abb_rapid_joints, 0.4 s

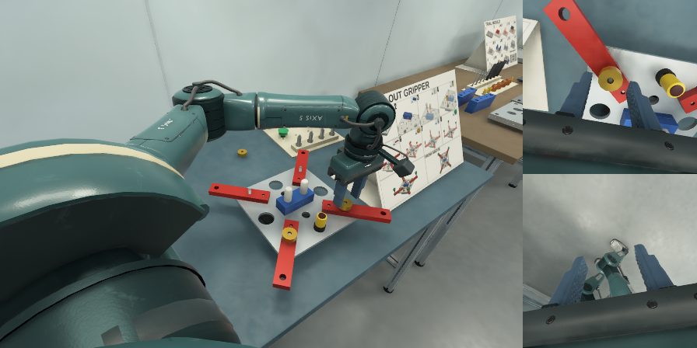R joints 98 97 -94 124 -89 93 -110, 309 -421 167, 0 0 -100, -68 -73 0, 60. L joints 78 48 -80 92 -98 90 -57, 500 256 107, 0 0 -100, -98 17 0, 44. Torso joints 405. Base. Head 50 40. Camera 84 65 522, 49 59 -64, 76 -64 0
T_ROB_R: MoveAbsJ [97.9,96.8,-94.2,123.9,-89.0,93.4,-110.1], vmax, fine, tool0;
T_ROB_R: g_MoveTo 60.4;
T_ROB_L: MoveAbsJ [77.5,48.1,-80.3,91.7,-98.1,90.5,-57.1], vmax, fine, tool0;
T_ROB_L: g_MoveTo 44.3;
Set_torso [404.8];
Set_base [0.0,0.0,0.0];
Set_head [49.9,40.0];

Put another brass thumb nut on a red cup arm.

T_ROB_L: MoveAbsJ [78.7,52.8,-78.9,83.7,-96.8,91.3,-69.8], vmax, fine, tool0;
Set_base [0.2,0.0,0.0];
